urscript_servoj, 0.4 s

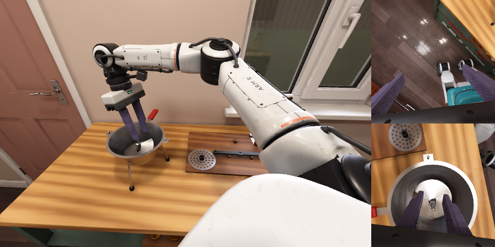R joints 111 33 -111 66 -68 101 13, 524 -278 193, -20 -6 -98, -29 96 1, 42. L joints -24 147 61 79 140 -113 42, 378 227 467, 0 0 -100, 0 -100 0, 128. Torso joints 350. Base. Head -50 34. Camera 128 -66 517, 54 -63 -56, -76 -65 0
servoj([1.9344, 0.5792, -1.9306, 1.1496, -1.1805, 1.7615, 0.2263]) # right
rq_move(171) # right
servoj([-0.4142, 2.5578, 1.0676, 1.3802, 2.4385, -1.9671, 0.7297]) # left
rq_move(0) # left
set_torso([0.350])
set_base([0.000, 0.000, 0.0000])
set_head([-0.8644, 0.5971])

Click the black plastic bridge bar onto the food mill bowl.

servoj([2.0759, 0.9165, -1.9152, 1.5796, -1.2201, 1.7884, 0.2697]) # right
set_base([0.000, 0.000, -0.0003])
